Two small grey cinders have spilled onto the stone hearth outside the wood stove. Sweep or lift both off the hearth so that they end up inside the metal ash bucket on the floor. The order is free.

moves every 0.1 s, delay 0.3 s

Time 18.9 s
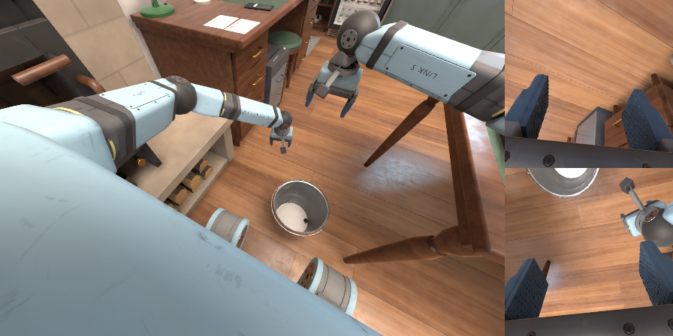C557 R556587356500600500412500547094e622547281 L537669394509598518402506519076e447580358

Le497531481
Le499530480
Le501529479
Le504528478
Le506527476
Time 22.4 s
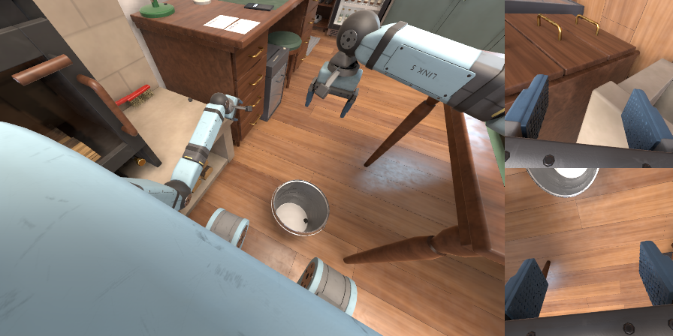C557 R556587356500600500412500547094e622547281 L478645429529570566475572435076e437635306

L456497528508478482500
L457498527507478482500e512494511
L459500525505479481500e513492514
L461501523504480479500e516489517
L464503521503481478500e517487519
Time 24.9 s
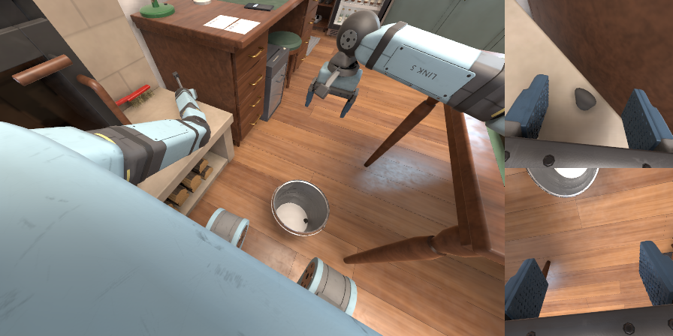C557 R556587356500600500412500547094e622547281 L406654472478550583597500526076e453601345

L502503506500501499500
hold
L500501500
L500499500500500500460
L500500500500500500460
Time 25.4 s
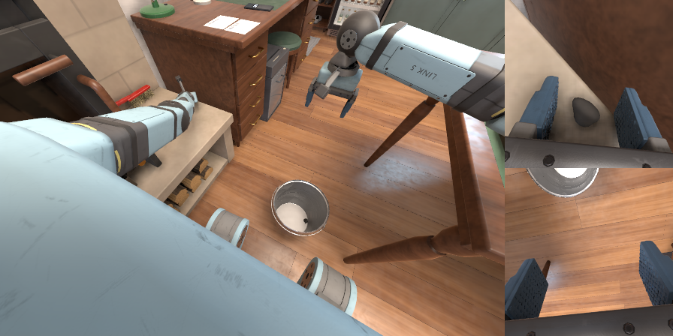C557 R556587356500600500412500547094e622547281 L405661477478551583597500526059e438593352

L500500500500500500463
hold
L500500499
L500496496
L501490493
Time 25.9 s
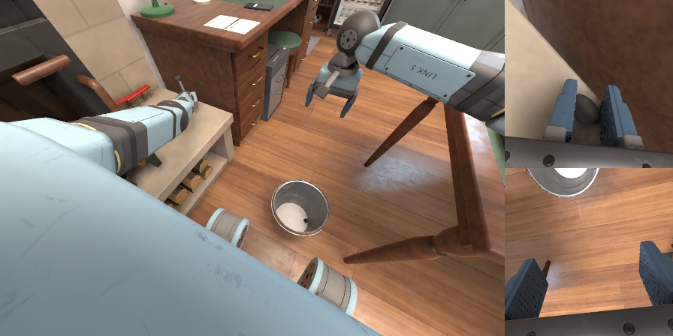C557 R556587356500600500412500547094e622547281 L405661477478551583597500525026e438593352

L504482489
L504479487
L503487491
L501496497
hold
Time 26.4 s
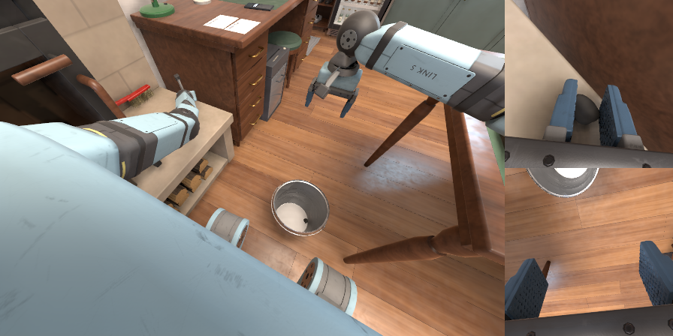C557 R556587356500600500412500547094e622547281 L406657474478551583597500525025e449599348

hold
hold
Le498503498
Le495508495
Le492511493
Le490512493
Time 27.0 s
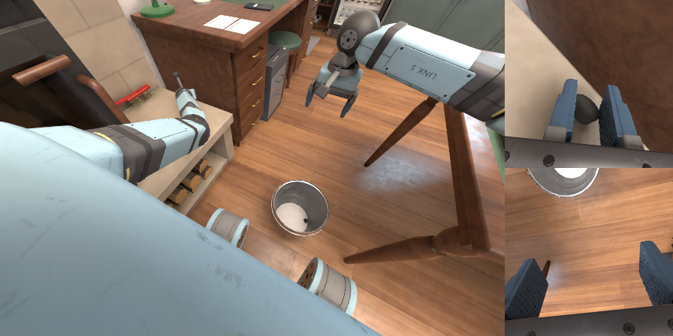C557 R556587356500600500412500547094e622547281 L407653472478551583597500525025e455601345

L506498498501503503500
L518493494503509508500
L532489489504514512500
L542486484506518517500
L547486481507521520500e495539458
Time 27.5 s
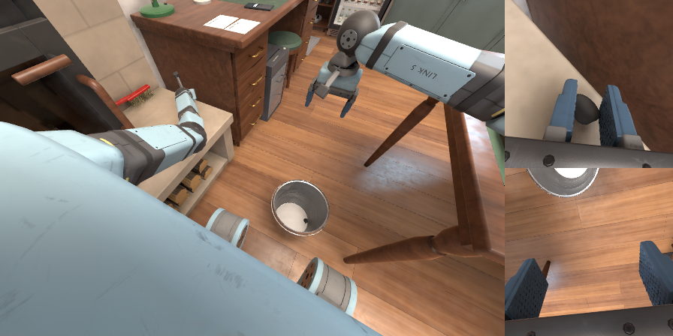C557 R556587356500600500412500547094e622547281 L408653472478550584597502524025e452606342

L549487480506521521500e487536459
L550489478506521522500
L550492475505520523500
L548495473504520523500
L547497471504520523500e475518470
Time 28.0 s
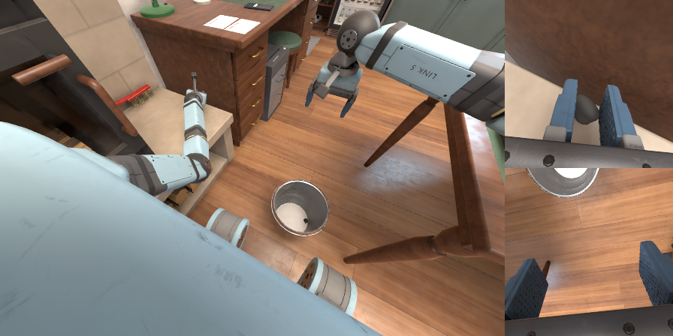C557 R556587356500600500412500547094e622547281 L429646463493538592594533493025e453624322

L546500470503519524500e462515474
L546503468502519524500e455511480
L544506466501520523500e457508484
L543509464500521522500
L541511463498522521500
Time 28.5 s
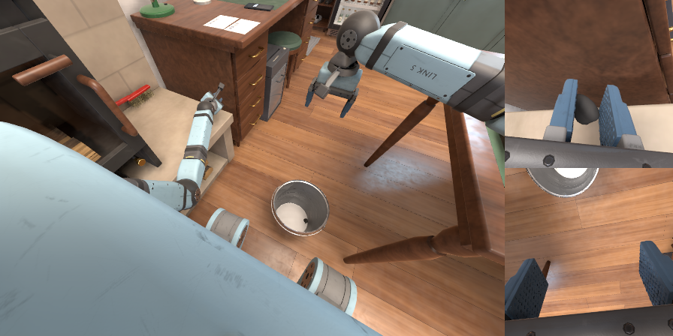C557 R556587356500600500412500547094e622547281 L456643448512533594564570467025e442635305

L539513462498523521500
L538515461498523520500e462493503
L537518461498523519500
L536518461499524518500
L536518460500524517500
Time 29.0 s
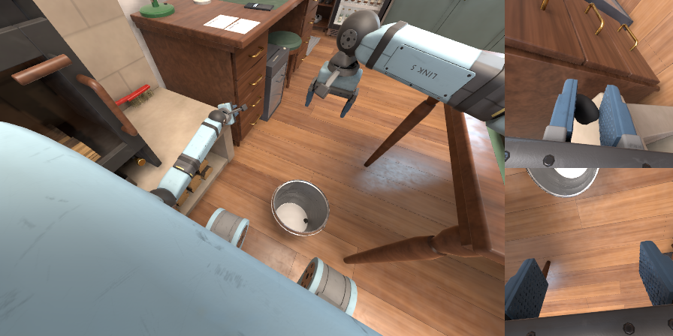C557 R556587356500600500412500547094e622547281 L480648428532543584514586451025e423637299

L536518460501523517500e482489512
L536518461502523516500
L535519462502523515500
L535519462503523515500
L535519462503522515500
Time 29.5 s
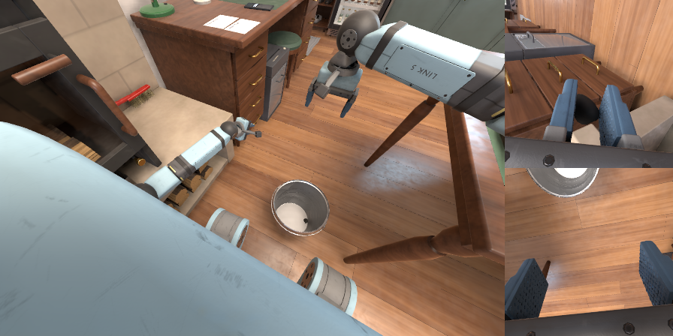C557 R556587356500600500412500547094e622547281 L500658406548557566464582455025e410633302

L534519462503522515500e507495516
L534519462503522514500e511495516
L534520462503522514500e516496514
L534521462503521514500e521497513
L534521462503521514500
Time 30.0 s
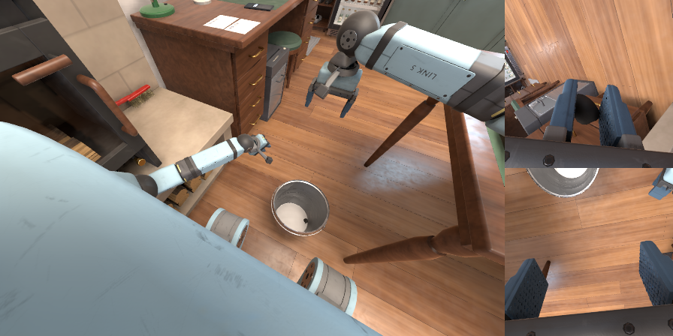C557 R556587356500600500412500547094e622547281 L520669385554569548428568483025e410630309

L533521462502521513500
L533521462502521512500
L530519465501519511500
L524516472501516509500
L516511481501511506500
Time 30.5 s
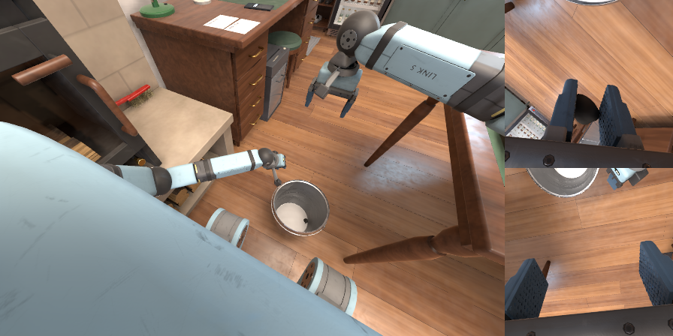C557 R556587356500600500412500547094e622547281 L539680364550581530414547519025e422629316

L508505491500505503500
Le502497504
hold
hold
Le499496507
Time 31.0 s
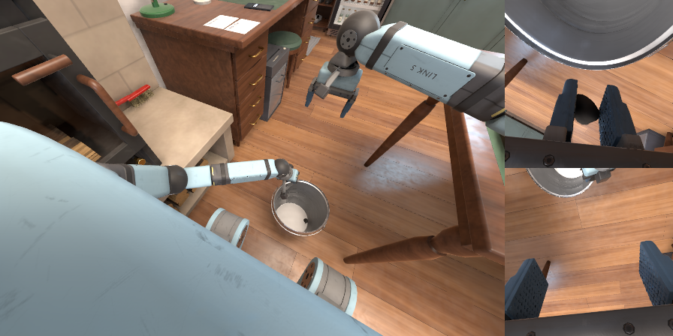C557 R556587356500600500412500547094e622547281 L550688351544587520415534541025e434629317

L500500499e498486521
Le499477531
Le501473534
Le504472533
L500500501499501500500e506472530
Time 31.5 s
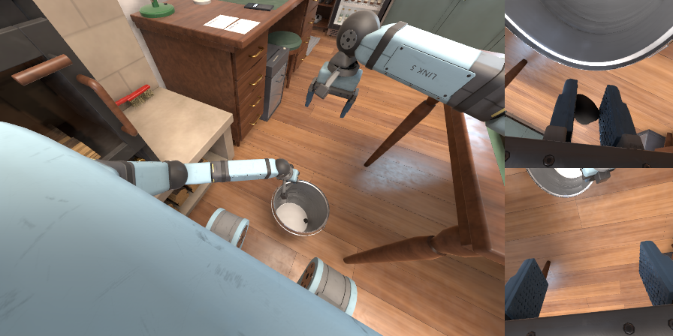C557 R556587356500600500412500547094e622547281 L550688350544587520415534541025e434625322

Le509471528
Le511470527
Le514469525
L500500499e516469522
Le518469520
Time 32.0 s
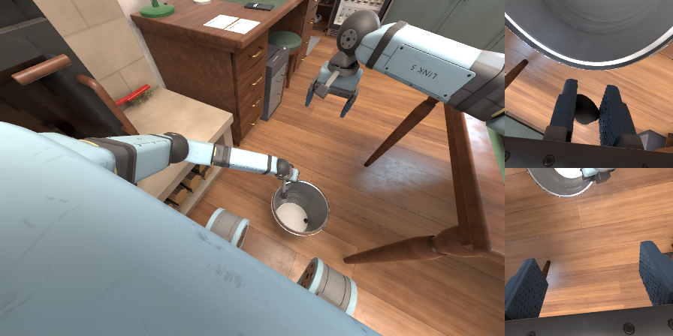C557 R556587356500600500412500547094e622547281 L550688351545587520416534542025e436610339

Le520468519
Le521469516
Le523469514
Le525471511
L505505493499500502500e525483504
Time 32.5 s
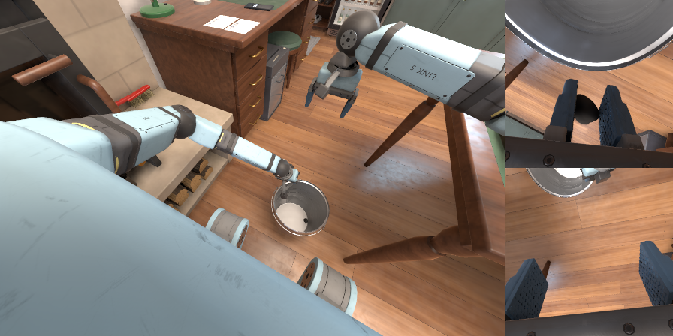C557 R556587356500600500412500547094e622547281 L550688351545587520416534542025e445594351

L511512484498501503500e526498495
L517521476498502505500
L520528472497503506500
L521536472496502507500
L520540477496502506500e540520472
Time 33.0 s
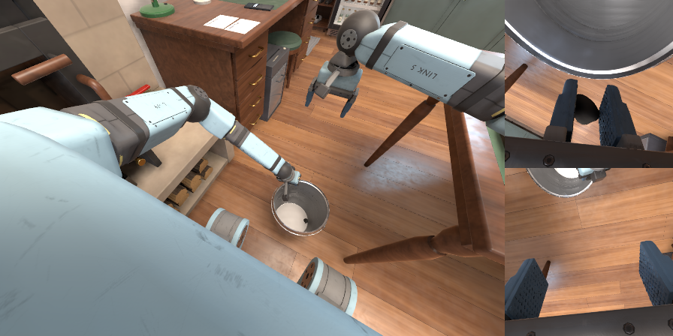C557 R556587356500600500412500547094e622547281 L552690347543588518415533541025e458584354

L517543482496502506500e538523467
L515545488497501505500e532529462
L513546492497500504500
L511545495497500504500
L508537497498500504500
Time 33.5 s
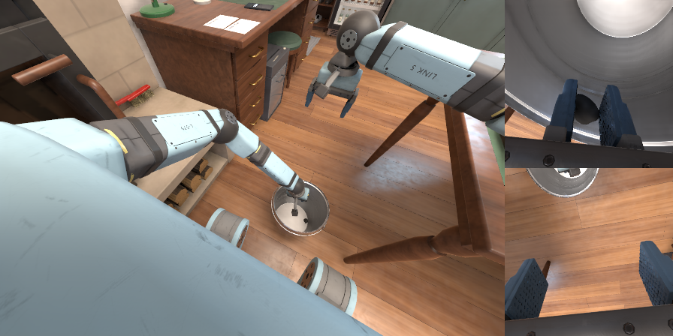C557 R556587356500600500412500547094e622547281 L563710335533594510414526543025e479595340

L505528498499500502540
L502516500500500501540
L500506500500500501540
L500501501500500500540
L499501501500500500526
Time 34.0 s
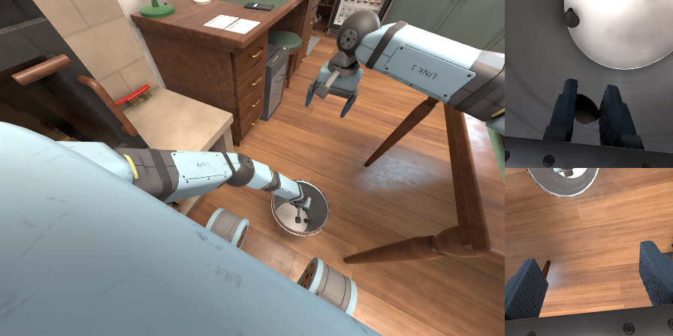C557 R556587356500600500412500547094e622547281 L569732332527596505412522542025e491613314

hold
L500500500
hold
hold
L498486501501500501500
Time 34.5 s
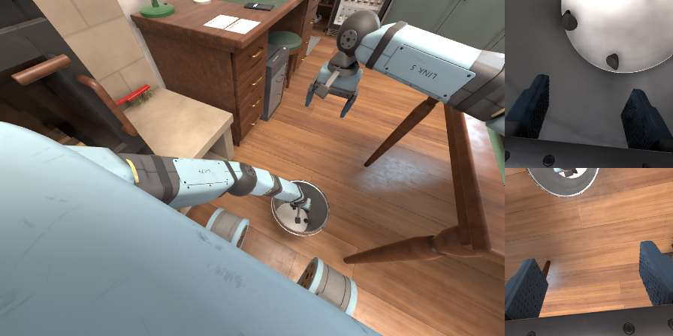C557 R556587356500600500412500547094e622547281 L569733332526596504412522542075e492615310

L496470503e483475550
L492458506501500501500e480467556
L492451506501500502500e477467550
L491448509501499503500
L491448510501499502500
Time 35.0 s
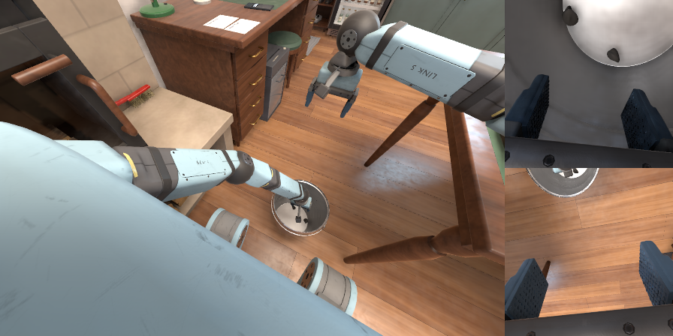C557 R556587356500600500412500547094e622547281 L568727332525597506412520543075e488609321

L490448513501500502500
L489449516501500503519e484462531
L488451518501500503500e485462527
L488455519501500503500e483465523
L489463519e486471518
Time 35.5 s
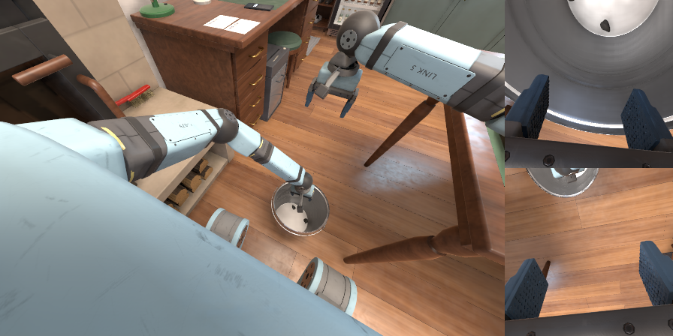C557 R556587356500600500412500547094e622547281 L563700337521597509411516542075e477591344

L492473515500500502500e489479512
L495486509
L499495503
L500500500
hold
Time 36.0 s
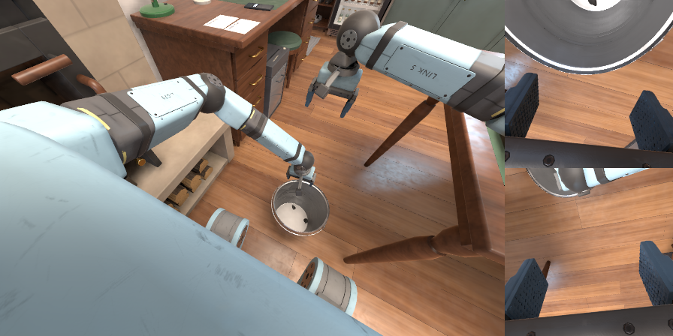C557 R556587356500600500412500547094e622547281 L557678347517598510410511542094e469574355

hold
hold
hold
hold
hold
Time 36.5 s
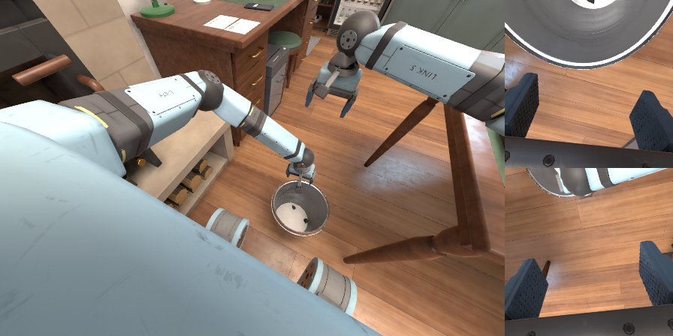C557 R556587356500600500412500547094e622547281 L557677347517598510410511542094e468573356

hold
hold
hold
hold
hold
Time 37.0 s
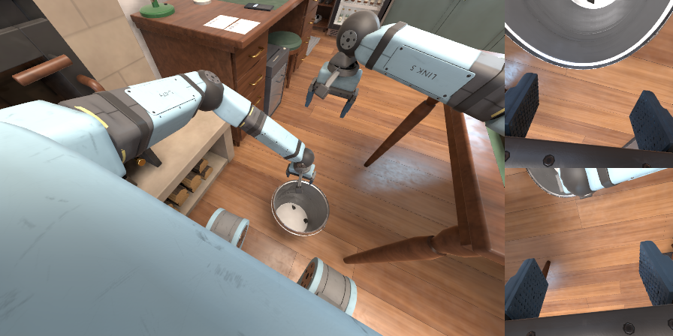C557 R556587356500600500412500547094e622547281 L557677347517598510410511542094e468573356

done
